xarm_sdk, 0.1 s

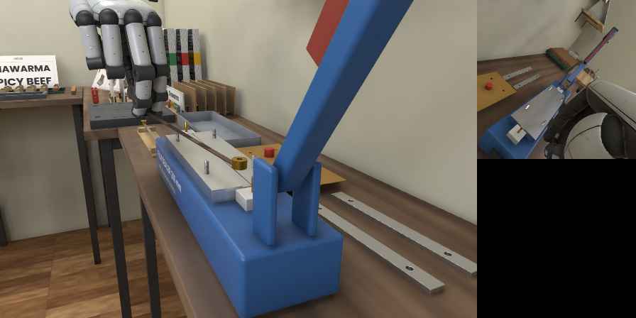R 487 36 118, 4 -21 -98, 20 -96 21, 0, tips 22 58 175, 34 78 178, 8 77 177, -14 61 80, -31 59 72. Base. Camera 411 -507 205, 37 88 -31, 92 -39 0
arm.set_servo_cartesian([486.9, 36.3, 117.7, 167.8, 0.3, 11.9])
arm.set_gripper_position(0)
arm.move_thumb(22.0, 58.3, 175.2)
arm.move_index(34.4, 78.2, 177.8)
arm.move_middle(8.0, 76.8, 176.7)
arm.move_ring(-14.2, 61.4, 79.5)
arm.move_little(-31.5, 59.4, 71.9)
base.move(0.0, 0.0, 0.0)

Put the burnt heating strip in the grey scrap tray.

arm.set_servo_cartesian([490.8, 43.4, 120.2, 167.8, 0.3, 11.9])
arm.move_thumb(23.6, 73.8, 169.2)
arm.move_index(31.7, 68.4, 174.1)
arm.move_middle(7.9, 70.5, 173.4)
arm.move_ring(-14.5, 60.9, 79.7)
arm.move_little(-31.1, 59.3, 71.9)
base.move(-0.1, 0.1, 0.0)
